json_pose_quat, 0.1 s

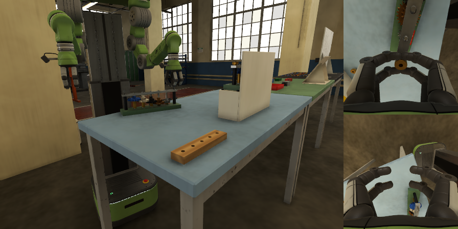R 422 -267 1021, 0 1 -100, -99 12 0, 35, tips 18 -26 130, 18 25 131, -18 25 131, -18 -25 131. L 401 243 979, -1 0 -100, -100 -8 1, 0, tips 18 6 129, 18 -4 129, -18 -6 130, -18 6 130. Base. Camera 1320 -308 1118, -83 48 -27, 51 86 -3
{"right": {"position": [0.422, -0.267, 1.021], "rotation": [0.001, -0.663, 0.749, 0.003], "gripper": 0.035, "thumb": [0.018, -0.026, 0.130], "index": [0.018, 0.025, 0.131], "middle": [-0.018, 0.025, 0.131], "ring": [-0.018, -0.025, 0.131]}, "left": {"position": [0.401, 0.243, 0.979], "rotation": [0.003, 0.737, -0.676, -0.001], "gripper": 0.000, "thumb": [0.018, 0.006, 0.129], "index": [0.018, -0.004, 0.129], "middle": [-0.018, -0.006, 0.130], "ring": [-0.018, 0.006, 0.130]}, "base": [0.000, 0.000, 0.000]}

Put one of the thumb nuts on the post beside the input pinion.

{"right": {"index": [0.018, 0.025, 0.130], "middle": [-0.018, 0.026, 0.131]}, "left": {"position": [0.401, 0.244, 0.977], "thumb": [0.018, -0.002, 0.124], "index": [0.018, 0.009, 0.121], "middle": [-0.018, 0.009, 0.120], "ring": [-0.018, -0.009, 0.120]}}
